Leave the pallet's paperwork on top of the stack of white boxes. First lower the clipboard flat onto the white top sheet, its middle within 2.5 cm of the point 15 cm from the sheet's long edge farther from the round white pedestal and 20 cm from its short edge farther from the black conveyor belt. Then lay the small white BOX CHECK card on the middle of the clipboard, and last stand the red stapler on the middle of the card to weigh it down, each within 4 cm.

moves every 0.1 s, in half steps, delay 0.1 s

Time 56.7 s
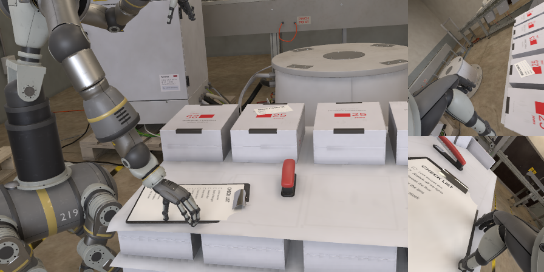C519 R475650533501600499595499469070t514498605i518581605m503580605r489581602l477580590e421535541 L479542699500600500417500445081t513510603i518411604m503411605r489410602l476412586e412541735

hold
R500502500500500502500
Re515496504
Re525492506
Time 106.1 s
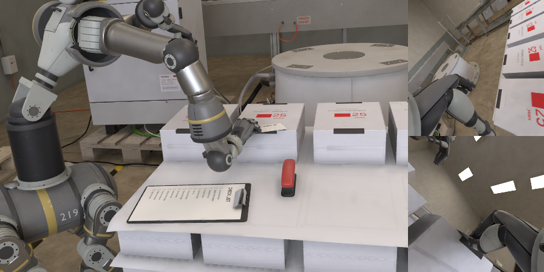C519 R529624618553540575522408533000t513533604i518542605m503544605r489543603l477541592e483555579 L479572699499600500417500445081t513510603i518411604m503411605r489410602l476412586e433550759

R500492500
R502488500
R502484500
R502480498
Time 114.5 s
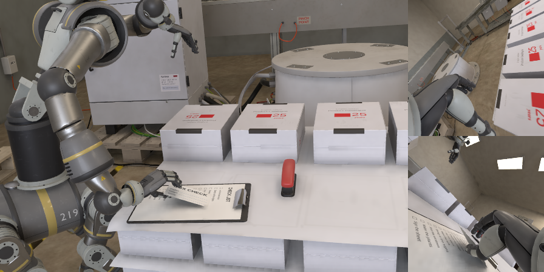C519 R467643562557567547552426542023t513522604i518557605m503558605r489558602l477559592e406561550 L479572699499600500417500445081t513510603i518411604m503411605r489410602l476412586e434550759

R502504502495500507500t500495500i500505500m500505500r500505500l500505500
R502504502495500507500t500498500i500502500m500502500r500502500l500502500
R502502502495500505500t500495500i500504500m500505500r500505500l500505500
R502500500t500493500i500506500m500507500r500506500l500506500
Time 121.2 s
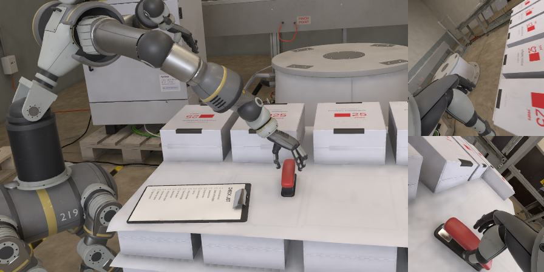C519 R551639577500600500598500479049t513511605i518572606m503572605r489573602l477575592e469546564 L479572699499600500417500445081t513510603i518411604m503411605r489410602l476412586e433550759

R502512500t500497500
R500508500l500500499
hold
Rl500501500
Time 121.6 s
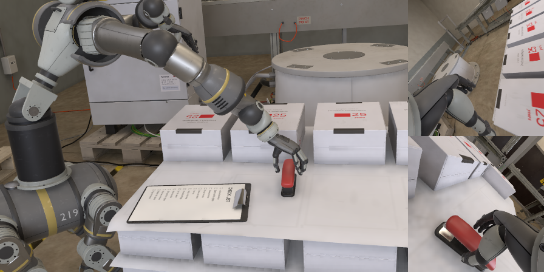C519 R552642577500600500598500478052t512507605i518572605m503572605r489572602l478570593e471546565 L479572699500600500417500445081t513510603i518411604m503411605r489410602l476412586e433550759

Rt500501500i500499500m500498500r500498500l499504499
Rt500505500i500496500m500495500r500495500l499501499
Ri500496500l499500499
Rt500505500i500495500m500495500r500495500l500500499
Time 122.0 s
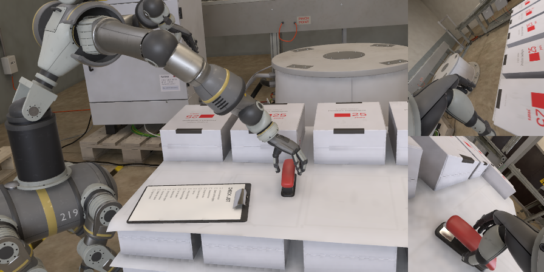C519 R552642577500600500598500478047t512509605i518569606m503569605r489569602l477570593e471546566 L479572699499600500417500445081t513510603i518411604m503411605r489410602l476412586e433550759

Rt500504500i500495500m500495500r500495500l499502498
Rt500504500i500495500m500495500r500495500
Rt500504500i500495500m500495500r500495500l499505498
Rt500504500i500494500m500495500r500495500l500506499
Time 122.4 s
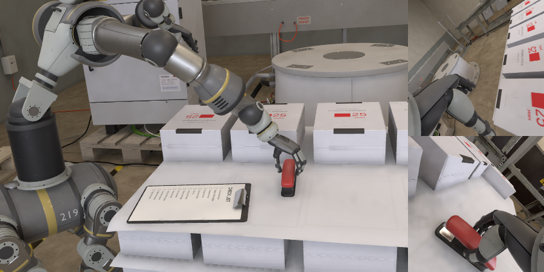C519 R552642577500600500598500478036t513514605i518564606m503563605r489563602l477570592e471546566 L479572699499600500417500445081t513510603i518411604m503411605r489410602l476412586e433550759

Rt500504500i500494500m500495500r500495500
Rt500501500i500499500m500499500r500494500l501500500
Rt501515497i500493498m500497499r500498499
Rt503530491i499486496m500494498r500496499l500497501
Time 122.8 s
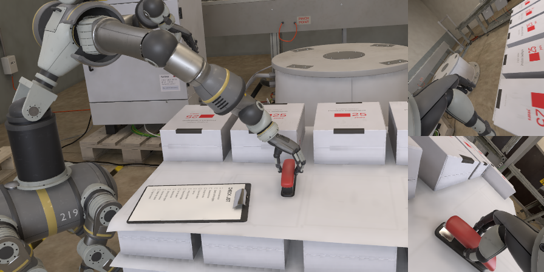C519 R552641577500600500598500479033t513515605i518560606m503560605r489560603l477574591e471546566 L479572699499600500417500445081t513510603i518411604m503411605r489410602l476412586e433550759

Rt504539484i499481493m500490496r501494498l500497501
Rt504537485r501494499
Rt504537484i499478493m501488496l500499500
hold
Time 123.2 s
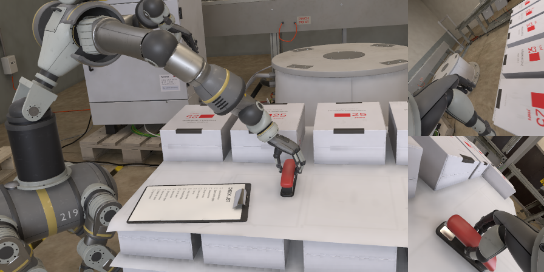C519 R552642577500600500598500479030t513518604i517560605m503560605r489560602l477571592e471546566 L479572699499600500417500445081t513510603i518411604m503411605r489410602l476412586e433550759

Ri500478493
R500498500r500494498
R498490498
R498480498
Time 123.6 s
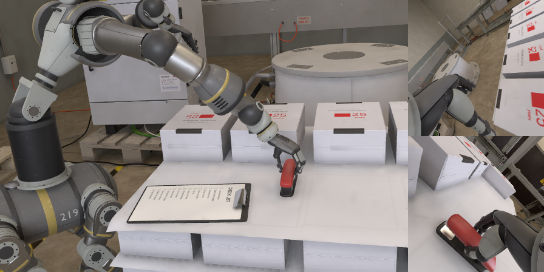C519 R552641577500600500598500479030t514518604i518560605m503560605r489560602l477572592e471546565 L479572699499600500417500445081t513510603i518411604m503411605r489410602l476412586e433550759

R500466500t501536484l500499500
R502458500
R500460500500498500500
R496470499500496500500
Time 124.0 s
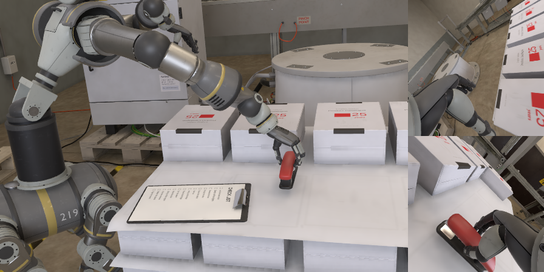C519 R551634576500600500598500479030t515518604i518560605m503560605r489559602l477571592e466546561 L479572699499600500417500445081t513510603i518411604m503411605r489410602l476412586e433550759

R489476498500492500500
R483480493500486500500
R472480492500480500500
R464482492500476500500t500536485r501495499
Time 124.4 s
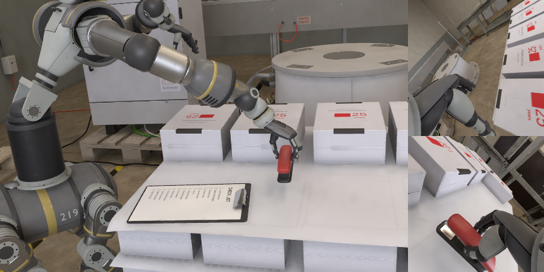C519 R549630575500600500599500486030t514518604i518560605m503560605r489559602l477571592e461547558 L479572699499600500417500445081t513510603i518411604m503411605r489410602l476412586e433550759

R460486492500470500500
R458490493500466500500e454498479
R454492491500464500500e456490481
R450492492500464500500
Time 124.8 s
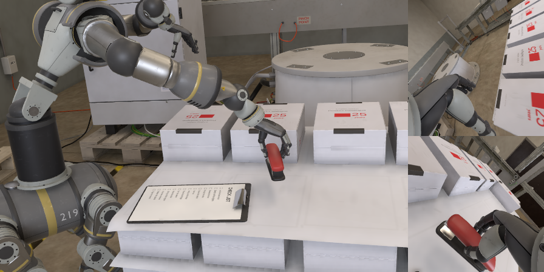C519 R539627574500600500599500512030t513518604i518560605m503560605r490560602l477571592e449547552 L479572699499600500417500445081t513510603i518411604m503411605r489410602l476412586e433550759

R448492490500462500500
R448494492500462500500
R450496490500464500500
R450496490500464500500
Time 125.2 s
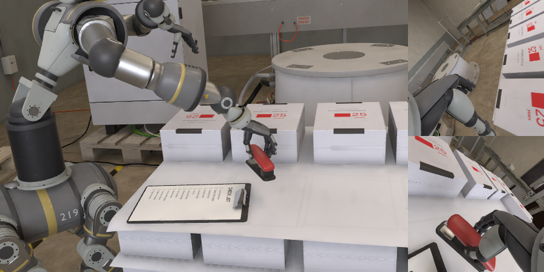C519 R529626572501600500594499535030t513518604i518560605m503560605r490560602l477571592e441547550 L479572699499600500417499445081t513510603i518411604m503411605r489410602l476412586e433550759

R454496489500466500500
R456498489500470500500e459518495
R457498487500472500500e461516496
R455496485500470500500t500536485r500494498e459514497
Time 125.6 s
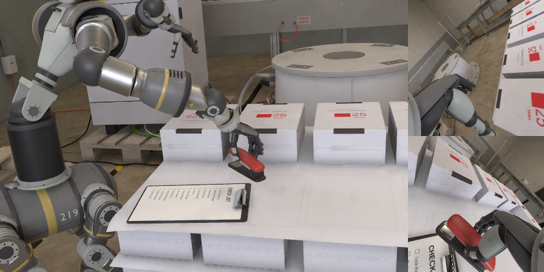C519 R519626570500600501583499555030t513518604i518560605m503560605r490560602l477571592e431551548 L479572699499600500417499445081t513510603i518411604m503411605r489410602l476412586e433550759

R453496485500468500500
R449500486500468500500
R449504486500470500500
R449504484500470500500
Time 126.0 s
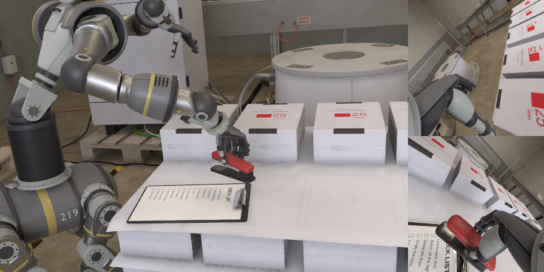C519 R509626567500600501568499573030t512518604i518560605m503560605r489560602l477571592e423555547 L479572699499600500417500445081t513510603i518411604m503411605r489410602l476412586e433550759

R448504482500468500500
R449506484500468500500
R451504486500468500500
R451502486498470500500e480494499
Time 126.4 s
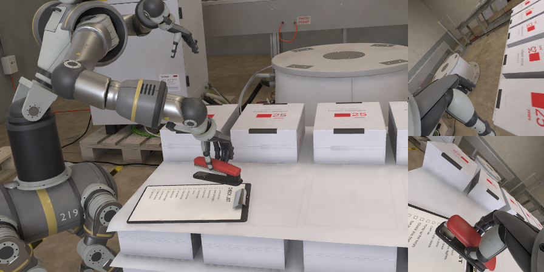C519 R498627564501600501550499587030t512518604i518560605m503560605r489560602l477571592e416558548 L479572699499600500417500445081t513510603i518411604m503411605r489410602l476412586e433550759

R451504488498472500500
R452508490500472502500
R456510491500474502500
R462510492500476500500
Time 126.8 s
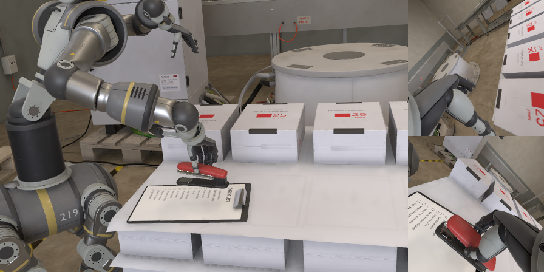C519 R488628562500600501530499595030t512518604i518560605m503560605r489560602l477571592e412558548 L479572699499600500417500445081t513510603i518411604m503411605r489410602l476412586e433549759

R467510495500478500500
R473514498500480500500
R480526501500482500500
R484534503500486500500
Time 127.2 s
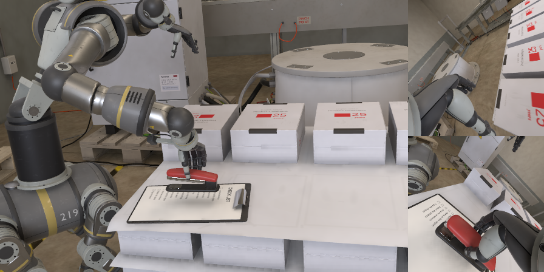C519 R481631561500600501515499599030t512518604i518560605m503560605r489560602l477571592e410559548 L479572699499600500417500445081t513510603i518411604m503411605r489410602l476412586e433549759

R490530504500490500500
R492520503e504504501
R496510503500498500500e504498499
hold
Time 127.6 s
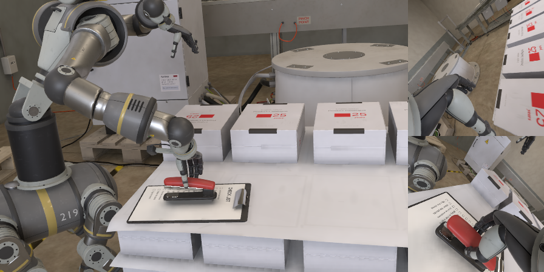C519 R479637561500600501509499600030t512518604i518560605m503560605r489560602l477571592e411561549 L479573699499600500417500445081t513510603i518411604m503411605r489410602l476412586e433550759

hold
hold
hold
R500500500
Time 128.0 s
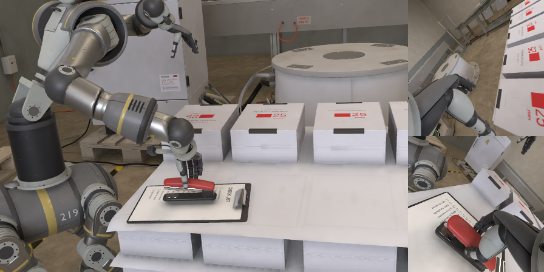C519 R479638562500600501509499600030t512518604i518560605m503560605r489560602l477571592e411561549 L479573699499600500417499445081t513510603i518411604m503411605r489410602l476412586e433550759

R500500500
R500502500
R500502502
R500502502
R500502500
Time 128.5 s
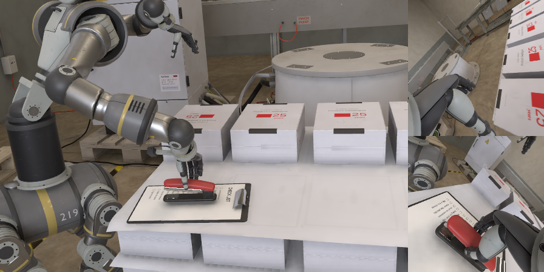C519 R479638562500600501509499600030t512518604i518560605m503560605r489560602l477571592e411561549 L479572699499600500417500445081t513510603i518411604m503411605r489410602l476412586e433550759

R500504500
hold
R500502500
R500502500
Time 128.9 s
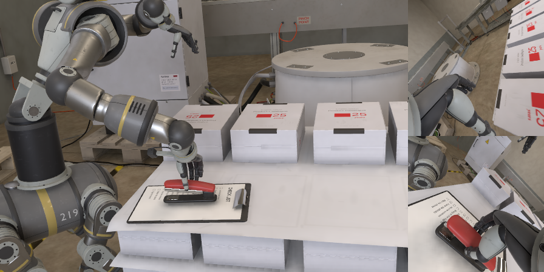C519 R479639562500600501509499600030t512518604i518560605m503560605r489560602l477571592e412562549 L479572699499600500417500445081t513510603i518411604m503411605r489410602l476412586e433550759

R500502500
R500502498
R500502498
R500502500
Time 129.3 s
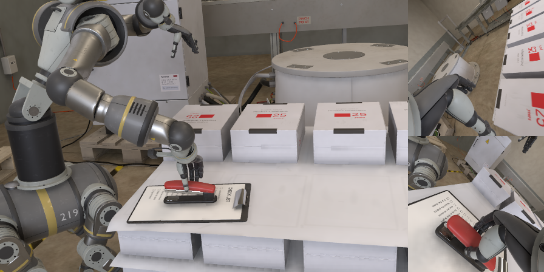C519 R479640562500600501509499600030t512518604i518560605m503560605r489560602l477571592e412562549 L479572699499600500417500445081t513510603i518411604m503411605r489410602l476412586e433550759

R500502500
R500504500
hold
R500498500
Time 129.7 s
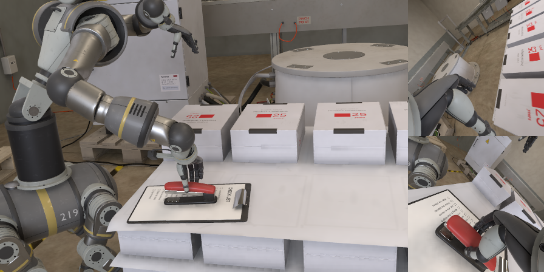C519 R479641562500600501509499600030t512518604i518560605m503560605r489560602l477571592e412563549 L479572699500600500417500445081t513510603i518411604m503411605r489410602l476412586e433550759

Rt503536485r501494499l500499500
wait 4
R500500500t501528490i499483495m500490497r500495499
Rt500510498i500494499m500497499r500498500
Rt500499500i500501500m500501500r500501500
Rl500501500
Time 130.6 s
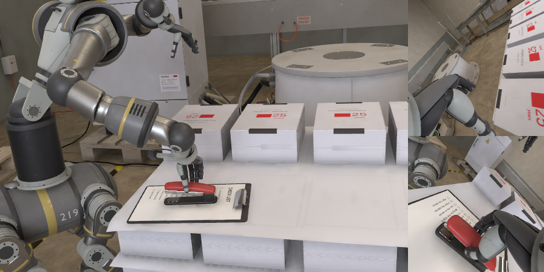C519 R479640562500600501509499600031t512517604i518560605m503560605r489560602l477570592e412563549 L479572699499600500417500445081t513510603i518411604m503411605r489410602l476412586e433550759

Ri500501500m500501500r500501500l500502500
Rt500500499i500501500m500501500r500501500
Rt500498500i500503500m500503500r500503500
Rt500493500i500507500m500506500r500506500l500506499
Rt500492500i500509500m500509500r500509500l500509497
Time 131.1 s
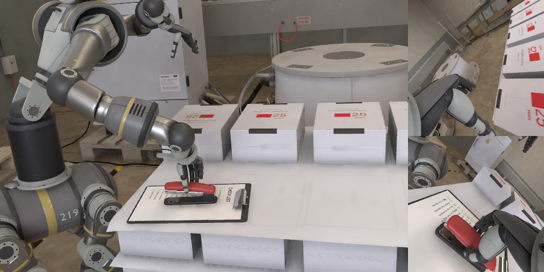C519 R479640562500600501509499600037t513514604i518564606m503564606r489563603l477572592e412563549 L479572699499600500417500445081t513510603i518411604m503411605r489410602l476412586e433550759

Rt500491500i500510500m500510500r500510500l500511496
hold
Rt500497500i500502500m500503500
Rl500501500
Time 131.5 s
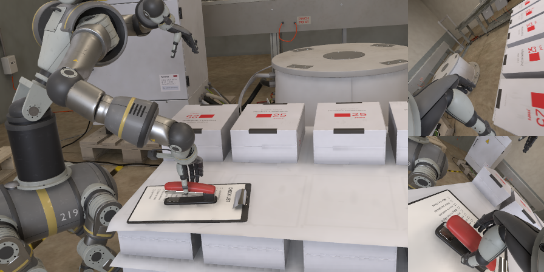C519 R479640562500600501509499600057t512505604i518574606m503574606r489574603l477583588e412563549 L479572699499600500417500445081t513510603i518411604m503411605r489410602l476412586e433550759

hold
Rl500498501
Rl500498501
Rl500498501
Rt500499500i500501500
R500496500l500499501
R500492500t500498500i500502500m500502500r500502500
R500486500t500498500i500502500r500503500
